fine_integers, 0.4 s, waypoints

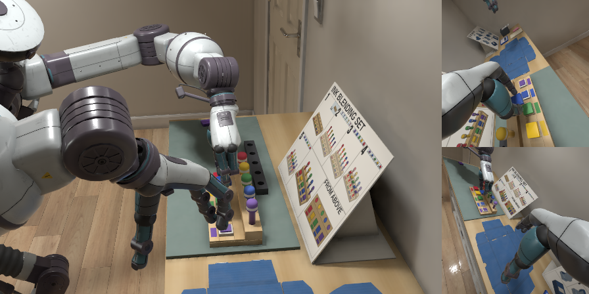R 499 -637 291, 0 0 -100, 87 50 0, 119, tips 21 -14 152, 30 130 154, 6 130 155. L 659 -216 121, 0 -2 -100, 0 100 -2, 17, tips 21 -31 154, 23 -83 155, 9 -54 89. Base. Camera 443 -1235 763, 18 86 -48, 98 -22 -3
49902,-63650,29100,-15726,-27196,55,11900,2134,-1354,15193,2992,12962,15359,576,13027,15451,65857,-21588,12073,-70,31395,-311,1673,2127,-3134,15362,2272,-8269,15527,901,-5426,8945,0,0,0

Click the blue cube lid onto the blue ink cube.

49900,-63655,29081,-15727,-27199,25,11900,2126,-1344,15195,2996,12954,15362,572,13023,15453,64803,-25960,7701,1681,31329,-402,1372,2127,-3341,15335,2276,-8074,15493,895,-5421,8928,0,8,0
